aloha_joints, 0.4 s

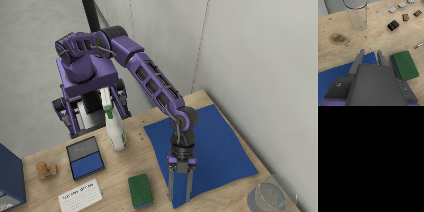R joints -26 55 -15 53 -25 47 62, 779 143 57, 58 -32 -75, -48 -87 0, 40. Torso joints 45. Camera 915 10 751, -54 26 -80, 43 90 0
[-0.462, 0.954, -0.267, 0.930, -0.435, 0.825, 1.090, 0.50, 0.045]

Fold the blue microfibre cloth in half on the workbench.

[-0.466, 0.982, -0.281, 0.953, -0.441, 0.775, 1.120, 0.50, 0.045]
